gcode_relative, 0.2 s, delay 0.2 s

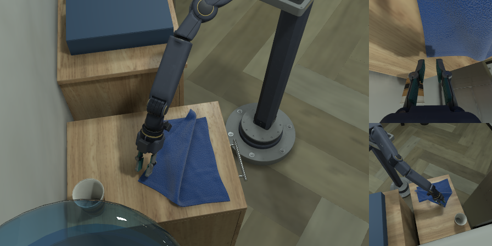R 731 -112 651, 45 4 -89, -9 100 0, 24. Camera 1124 328 1754, -45 -33 -83, -58 82 -1

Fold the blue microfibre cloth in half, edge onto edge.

G91 G1 X2.0 Y0.6 Z-13.9 A0.0 B0.1 C0.4 S16.2
